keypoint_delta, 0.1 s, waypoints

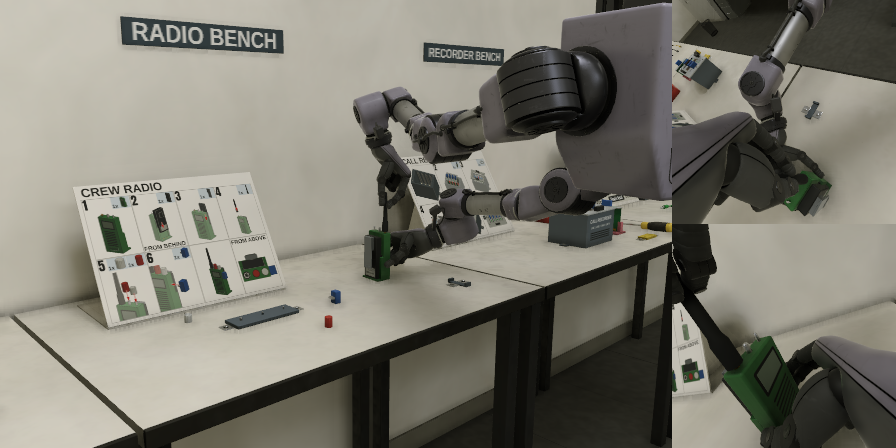R 106 385 1523, -70 50 -51, -59 -1 81, 54, tips 15 13 124, 24 82 126, 5 81 125, -12 43 55, -28 40 51. L 119 234 1504, -31 94 -10, -91 -33 -25, 1, tips 17 -39 124, 21 -56 125, 5 -53 125, -12 -42 56, -28 -40 51. Base. Camera 1229, 0 19 98, 100 1 0

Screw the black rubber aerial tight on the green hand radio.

R500502500491499512508500489t502534492i501484498m498482495r500500500l500500500 L493499515515497460514501480t500501500i500499500m500499500r500500500l500500500 B500500500
